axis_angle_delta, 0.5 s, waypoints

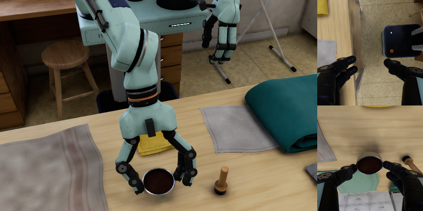R 889 -150 69, 42 5 -90, 5 100 8, 72, tips 0 -45 177, 15 42 180, -15 56 178. L 491 133 103, 0 -19 -98, -100 0 0, 71, tips 0 48 177, 15 -46 178, -15 -46 178. Camera 1260 -252 630, -72 19 -67, 27 96 0

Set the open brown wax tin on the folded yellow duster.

right position: -9.0 1.3 0.9; rotation: 0.07 1.00 -0.01 0.3; gripper: 5.6; thumb: 0.0 0.8 -0.1; index: -0.1 -0.7 -0.1; middle: 0.0 0.0 0.0
left position: 0.0 0.0 0.0; rotation: 0.79 -0.61 0.01 0.1; gripper: 7.2; thumb: 0.0 0.0 0.0; index: 0.0 0.0 0.0; middle: 0.0 0.0 0.0
